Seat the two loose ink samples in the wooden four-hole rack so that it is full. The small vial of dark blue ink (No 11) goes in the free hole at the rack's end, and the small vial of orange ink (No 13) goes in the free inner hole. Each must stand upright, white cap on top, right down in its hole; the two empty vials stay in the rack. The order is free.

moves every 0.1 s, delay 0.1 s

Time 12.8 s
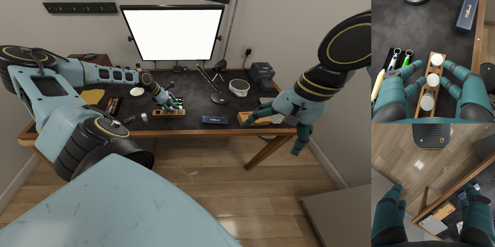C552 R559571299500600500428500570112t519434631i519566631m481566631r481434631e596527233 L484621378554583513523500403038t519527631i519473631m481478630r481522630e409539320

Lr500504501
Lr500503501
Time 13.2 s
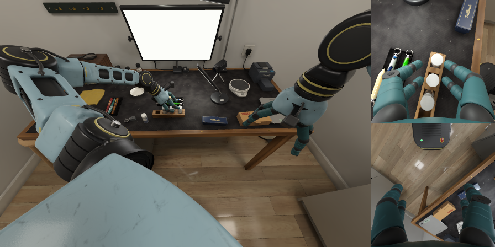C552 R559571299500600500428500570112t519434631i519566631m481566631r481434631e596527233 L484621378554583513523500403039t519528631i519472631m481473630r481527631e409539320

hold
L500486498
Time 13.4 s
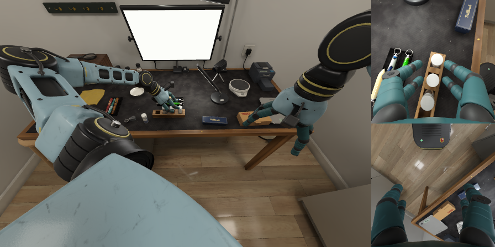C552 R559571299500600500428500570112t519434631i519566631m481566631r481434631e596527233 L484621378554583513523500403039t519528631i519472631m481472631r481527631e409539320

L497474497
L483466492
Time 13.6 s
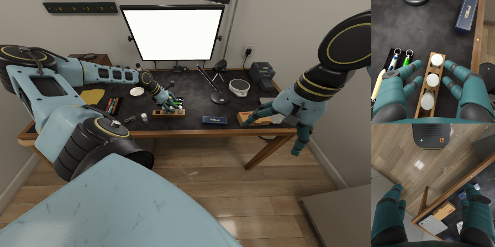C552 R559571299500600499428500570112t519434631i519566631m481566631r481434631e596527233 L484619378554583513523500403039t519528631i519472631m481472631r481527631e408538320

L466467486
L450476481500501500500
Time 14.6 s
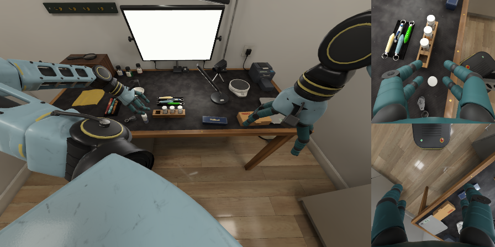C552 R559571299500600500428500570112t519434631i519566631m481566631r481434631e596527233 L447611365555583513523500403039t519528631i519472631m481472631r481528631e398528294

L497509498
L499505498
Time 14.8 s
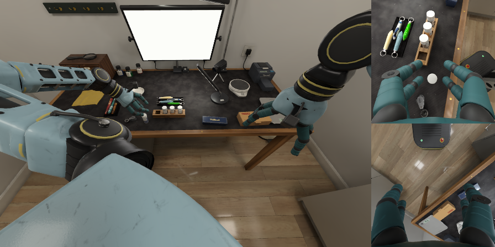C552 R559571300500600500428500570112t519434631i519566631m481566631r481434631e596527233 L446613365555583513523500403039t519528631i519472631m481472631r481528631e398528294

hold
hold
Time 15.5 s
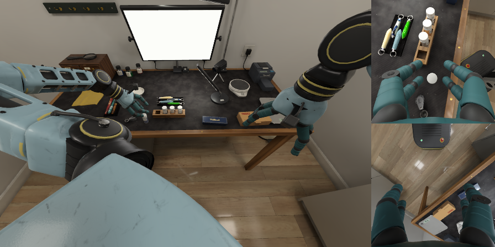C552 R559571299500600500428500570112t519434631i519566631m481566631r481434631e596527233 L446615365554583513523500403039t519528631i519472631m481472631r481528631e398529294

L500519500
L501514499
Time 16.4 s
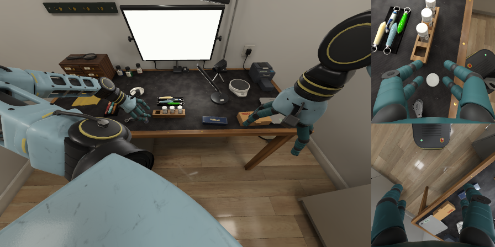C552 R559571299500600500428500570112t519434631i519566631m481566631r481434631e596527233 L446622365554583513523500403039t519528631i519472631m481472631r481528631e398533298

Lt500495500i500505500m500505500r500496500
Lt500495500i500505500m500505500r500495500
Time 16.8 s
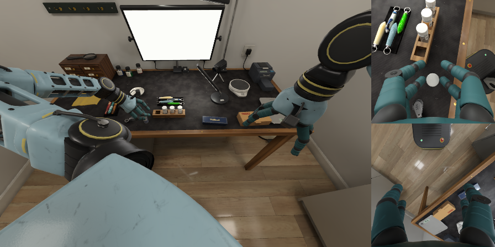C552 R559571299500600500428500570112t519434631i519566631m481566631r481434631e596527233 L446622365554583513523500403027t519521631i519478631m481478631r481521631e398533298

Lt500497499i500505498m500506498r500494498
Lt500494498i500510497m500511497r500489497
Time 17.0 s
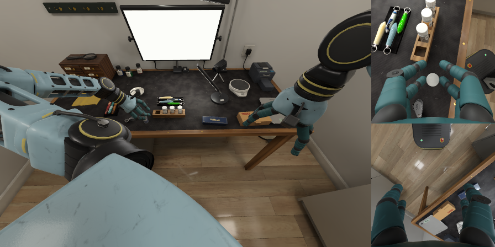C552 R559571299500600500428500570112t519434631i519566631m481566631r481434631e596527233 L446622365554583513523500403024t519520631i519480631m481479631r481520631e398533298

Lt500491497i500514495m500515495r500485495
hold
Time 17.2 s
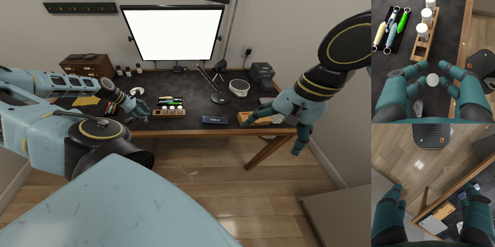C552 R559571299500600500428500570112t519434631i519566631m481566631r481434631e596527233 L446622365554583513523500403015t519516630i519485629m481480631r481519631e398533298

L500497499t500497499i500506498m500514495
L500488499t500506503i500491504m500502500r500500501
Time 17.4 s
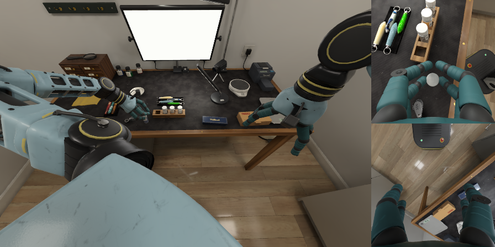C552 R559571299500600500428500570112t519434631i519566631m481566631r481434631e596527233 L446622365554583513523500403003t519511628i519492627m481481631r481518630e398533298

L501475499
L503458500
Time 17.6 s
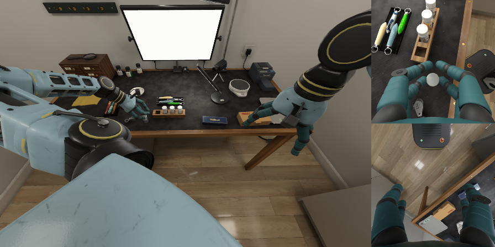C552 R559571299500600500428500570112t519434631i519566631m481566631r481434631e596527233 L446620365554583513523500403009t519514630i519489628m481480631r481519631e398532297

L507446504m500503500
L520449515
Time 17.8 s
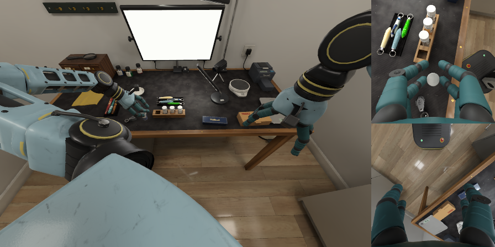C552 R559571299500600499428501570112t519434631i519566631m481566631r481434631e596527233 L447614365554583513523500403018t519518631i519484631m481480631r481520632e398530295

L534461526m500504500r500497499
L541477532r500496499
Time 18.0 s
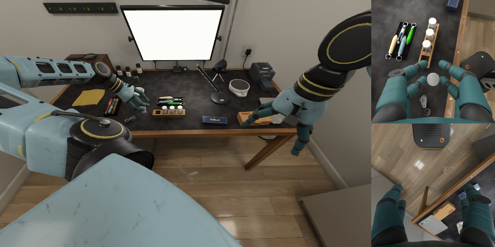C552 R559571299500600500428500570112t519434631i519566631m481566631r481434631e596527233 L449605368554583513523500403019t519518631i519483631m481480632r481520632e398527294

L539491531m500504499
L529501522r500495499
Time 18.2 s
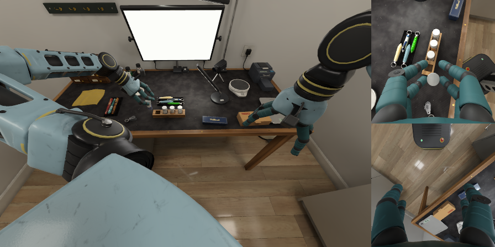C552 R559571300500600500428501570112t519434631i519566631m481566631r481434631e596527234 L458602375554583512522500403019t519518631i519483631m481481632r481520632e401528302

L517506512
L508508504m500504498r500495498
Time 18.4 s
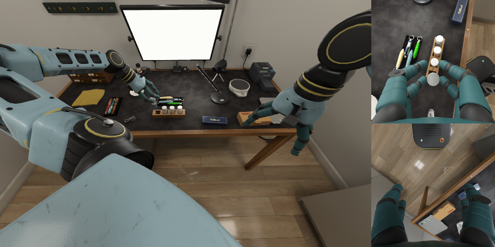C553 R559574296500600499427501569112t519434631i519566631m481566631r481434631e597530230 L460605373554583513523500403019t519518631i519483631m481481632r481520632e401532299

L503507500m500505498r500494498
hold
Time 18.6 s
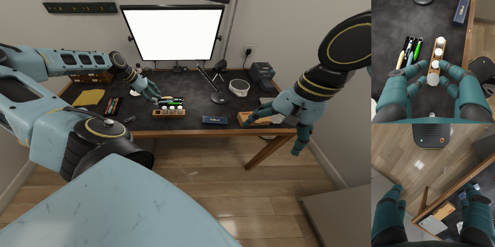C552 R559571299500600500428500570112t519434631i519566631m481566631r481434631e596527233 L462604378554583512523500403019t519518631i519483631m481481632r481520632e402530306

L500502499
Lr500494498
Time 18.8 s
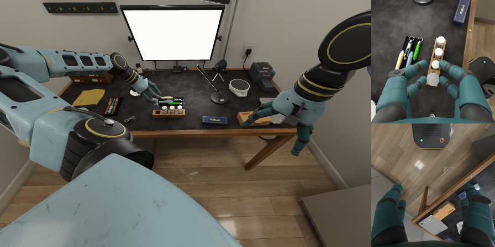C552 R559571299500600500428500570112t519434631i519566631m481566631r481434631e596527233 L462605378554583513523500403019t519518631i519483631m481481631r481519631e402530306

Lm500506498
hold
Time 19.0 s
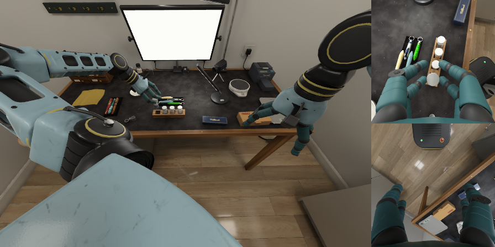C552 R559571299500600500428500570112t519434631i519566631m481566631r481434631e596527233 L462605378554583513523500403019t519518631i519483631m481481631r481519631e402530306

Lr500494498
L500503499m500507498r500493498
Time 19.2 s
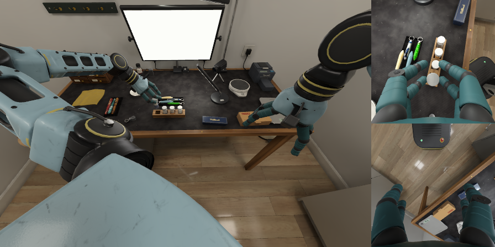C552 R559571299500600500428500570112t519434631i519566631m481566631r481434631e596527233 L462605378554583513523500403019t519518631i519483631m481481631r481519631e402530306

L499511498
L499519498
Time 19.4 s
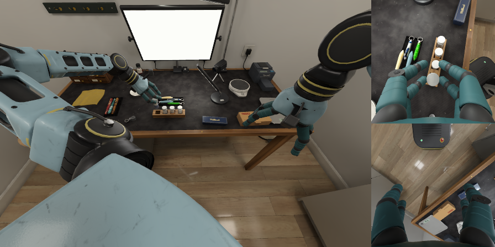C552 R559571299500600500428500570112t519434631i519566631m481566631r481434631e596527233 L462605378554583513523500403019t519518631i519483631m481481631r481519631e402530306

L499525498
L499526498m500508498
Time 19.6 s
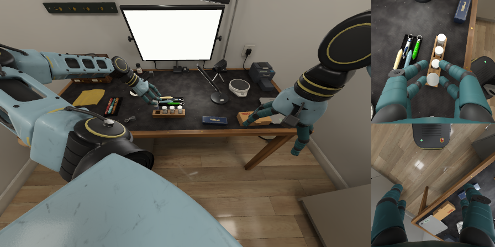C552 R559571299500600500428500570112t519434631i519566631m481566631r481434631e596527233 L462609378554583513523500403019t519518631i519483631m481481631r481519631e402531307

L499524498r500492498
L500521499
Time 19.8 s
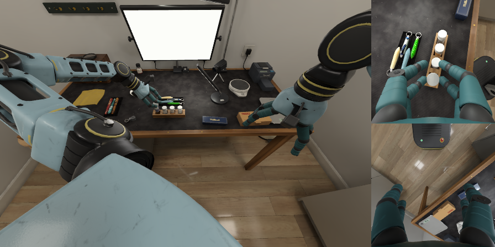C552 R559571299500600500428500570112t519434631i519566631m481566631r481434631e596527233 L462613378555583513523500403019t519518631i519483631m481481631r481519631e402533308

L500518498
L500514499
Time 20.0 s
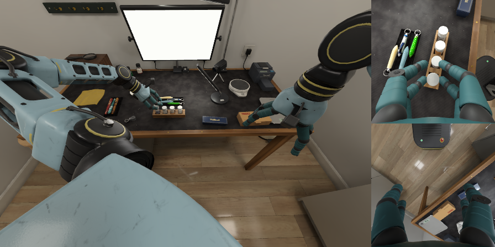C552 R559571299500600500428500570112t519434631i519566631m481566631r481434631e596527233 L462617378555583513523500403019t519518631i519483631m481481631r481519631e402534309

L500510498m500509497
L500506499
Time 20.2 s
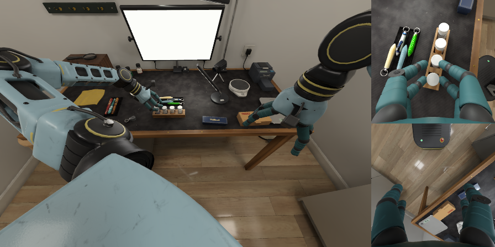C552 R559571299500600500428500570112t519434631i519566631m481566631r481434631e596527233 L462619378555583513523500403019t519518631i519483631m481481631r481519631e403535310

Lr500491497
hold
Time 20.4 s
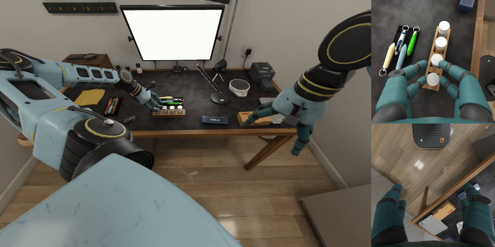C552 R559571299500600500428500570112t519434631i519566631m481566631r481434631e596527233 L462620378554583513523500403019t519518631i519483631m481481631r481519631e403536311

Lm500509497
hold
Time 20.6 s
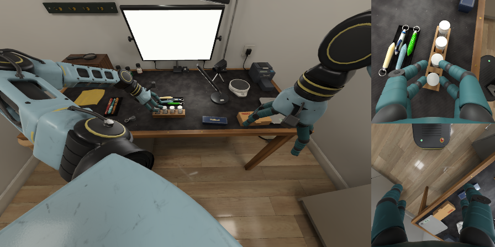C552 R559571299500600500428500570112t519434631i519566631m481566631r481434631e596527233 L462621378554583513523500403019t519518631i519483631m481481631r481519631e403536311

hold
Lt500510500i500489500m500499498r500502498
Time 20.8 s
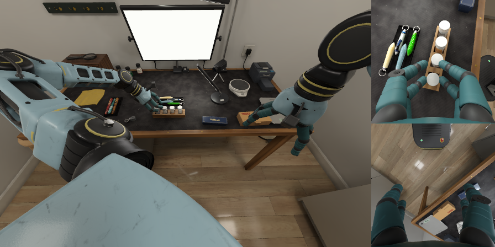C552 R559571299500600500428500570112t519434631i519566631m481566631r481434631e596527233 L462621378554583513523500403019t519518631i519483631m481481631r481519631e403536311

Lm500497498r500503498
Li500491500m500495498r500505498
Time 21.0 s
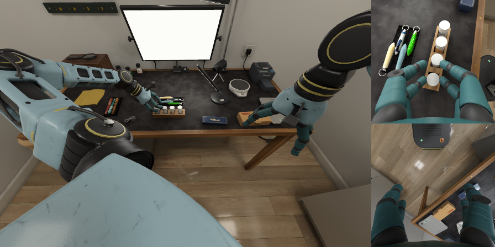C552 R559571299500600500428500570112t519434631i519566631m481566631r481434631e596527233 L462621378554583513523500403028t519522631i519478631m481480631r481520631e403536311

Lm500495499r500505499
Lm500494501r500506501
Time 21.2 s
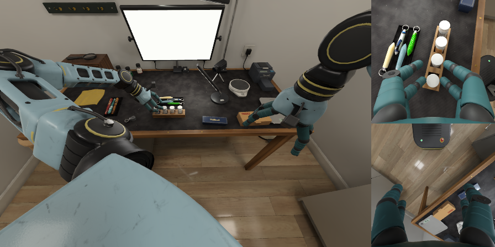C552 R559571299500600500428500570112t519434631i519566631m481566631r481434631e596527233 L462621378554583513523500403038t519527631i519473631m481478629r481522629e403536311

hold
L500494499
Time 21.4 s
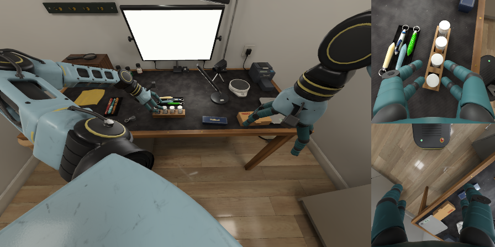C552 R559571299500600500428500570112t519434631i519566631m481566631r481434631e596527233 L462621378554583513523500403039t519528631i519472631m481475630r481526630e403536311

L500486499m500498501r500502501
L500473497
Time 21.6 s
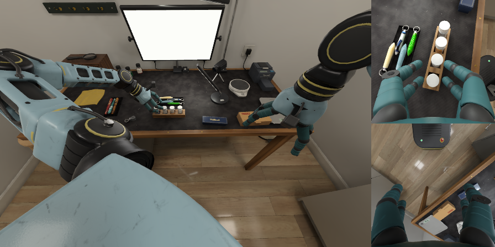C552 R559571299500600500428500570112t519434631i519566631m481566631r481434631e596527233 L462620378554583513523500403039t519528631i519472631m481473630r481527631e403536311

L500459495e498482486
L501450485t500512500i500488500m500488500r500512500
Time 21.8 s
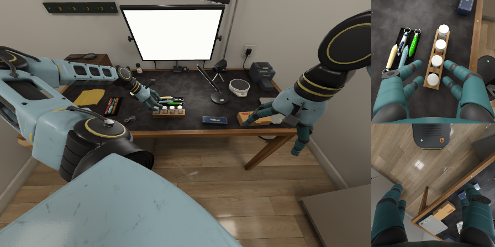C552 R559571299500600499428501570112t519434631i519566631m481566631r481434631e596527233 L462616377554583513523500403039t519528631i519472631m481472631r481528631e402534310

L501448472t500520500i500480500m500480500r500520500
L501453460
